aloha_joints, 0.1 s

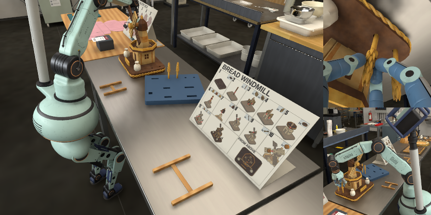R joints -18 29 74 -19 76 35, 525 105 110, -3 -28 -96, 98 -19 2, 10, tips 0 -26 146, 6 2 148, -6 2 148. Torso joints 230. Base. Camera -423 -1042 690, 56 56 -61, 70 -71 0
[-0.321, 0.503, 1.290, -0.324, 1.328, 0.615, 0.07, 0.000, -0.026, 0.146, 0.006, 0.002, 0.148, -0.006, 0.002, 0.148, 0.230, 0.000, 0.000, 0.000]

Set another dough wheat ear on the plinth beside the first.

[-0.321, 0.503, 1.290, -0.324, 1.328, 0.615, 0.07, 0.000, -0.027, 0.146, 0.006, 0.004, 0.148, -0.006, 0.004, 0.148, 0.230, 0.000, 0.000, 0.000]
